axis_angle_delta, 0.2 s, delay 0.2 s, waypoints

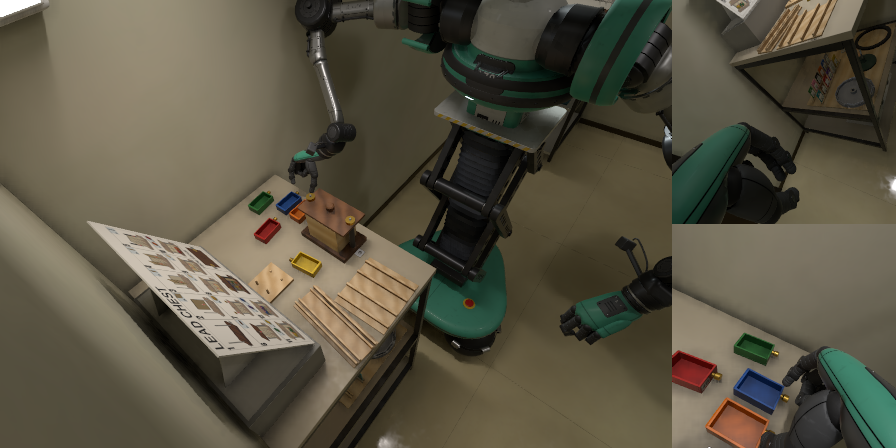R 391 -372 885, 36 4 -93, 11 -99 0, 37, tips 15 11 125, 15 83 125, 7 44 74, -9 40 66, -21 39 59. L 306 409 845, 0 0 -100, -80 60 0, 13, tips 15 -33 124, 24 -61 125, 7 -61 125, -10 -40 66, -21 -39 60. Base. Camera 862 297 1672, -41 -48 -78, -67 74 -9

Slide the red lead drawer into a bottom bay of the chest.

right position: 3.5 -0.5 -0.7; rotation: -0.09 -0.93 -0.35 1.5; gripper: 3.7; thumb: 0.0 0.0 0.0; index: 0.0 0.0 0.0; middle: 0.0 0.0 0.0; ring: -0.1 0.0 0.0; little: 0.0 0.0 0.0
left position: 0.0 0.0 -0.1; rotation: 0.32 0.25 -0.91 0.9; gripper: 1.4; thumb: 0.0 0.0 0.0; index: 0.1 -0.1 0.0; middle: 0.0 0.0 0.0; ring: 0.0 0.0 0.0; little: 0.0 0.0 0.0
base: 0.0 0.0 0.1
